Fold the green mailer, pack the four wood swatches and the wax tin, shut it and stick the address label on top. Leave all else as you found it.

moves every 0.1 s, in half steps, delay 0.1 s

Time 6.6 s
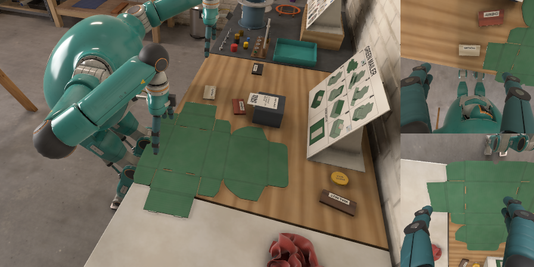C544 R473641399500600500514500599126t500425646i512574647m488574647e416617365 L509627509500600500486500401126t500575645i512426647m488426647e506598578

hold
R500494500 L500494500
R500482500e498482500 L498480500e502496494
R498464500500500498500e496466502 L498464500500500498500e503486490
R498450500e498456502 L498450500e501474490
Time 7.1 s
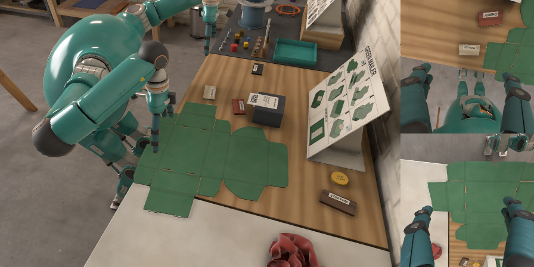C544 R473638399500600500514500599126t500425646i512574647m488574647e416615365 L509624509500600500486500401126t500575645i512426647m488426647e506597577

R498446500e498448504 L498446500e497466490
R500454500e494448504 L500452500e494464496
R500462500500500500500e492452501 L500462502e494468498
R500460500e490448503 L500460500500500498500e492462499
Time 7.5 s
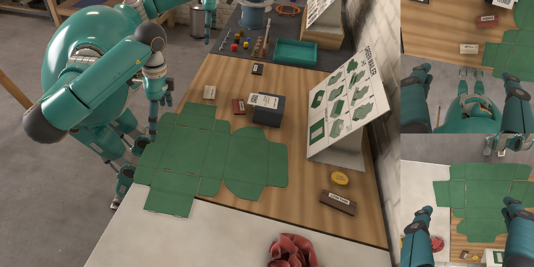C544 R473627399501600500514500599126t500425646i512574647m488574647e415605366 L509613509501600500486500401126t500575645i512426647m488426647e506590575

R500460500e488446503 L500460498e490462499
R500462502e486444503 L500464500e490464499
R500460502e484434505 L500462500e488462499
R500470500e475426508 L500470500500500502500e486464501
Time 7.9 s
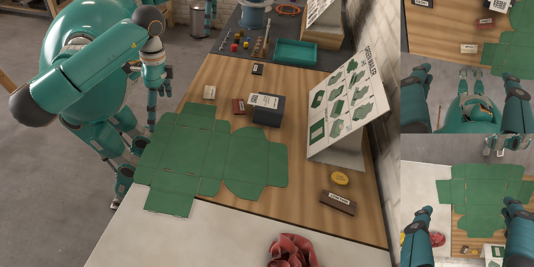C544 R473618399501600500514500599126t500425646i512574647m488574647e412593367 L509605509502600500486500401126t500575645i512426647m488426647e504582575

R502486498500500502500e477432509 L502486500e488474503
R502502498 L504504500500500502500
R504502500
hold
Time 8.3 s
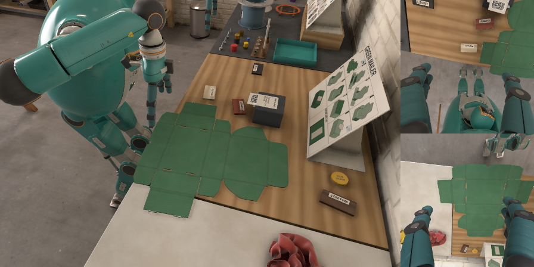C544 R473616399500600500514500599126t500425646i512574647m488574647e408580369 L509603509500600500486500401126t500575645i512426647m488426647e501577576

hold
L500496500500500500500
L500498500
B498497500
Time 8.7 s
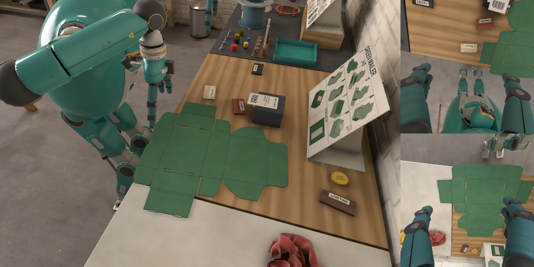C544 R473616399500600500514500599126t500425646i512574647m488574647e409580369 L510602509500600500486500401126t500575645i512426647m488426647e502578576

B496492499
B494487498
B493482497
B491478497
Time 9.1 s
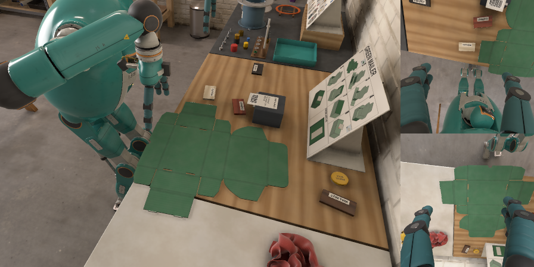C544 R471616395500600500514500599126t500425646i512574647m488574647e406580366 L507602505500600500486500401126t500575645i512426647m488426647e500578572

B489475497
B487472497
B486469496
B485467496
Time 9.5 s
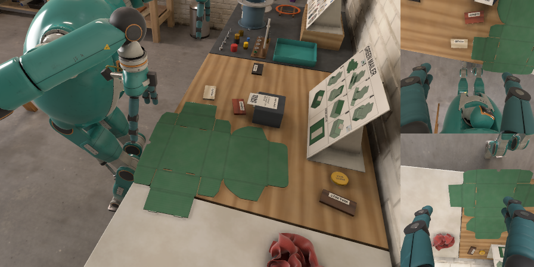C544 R463616384500600500515500599126t500425646i512574647m488574647e399580356 L501602494500600500485500401126t500575645i512426647m488426647e495577562

B484464495
B483463495
B483463495
B483463495
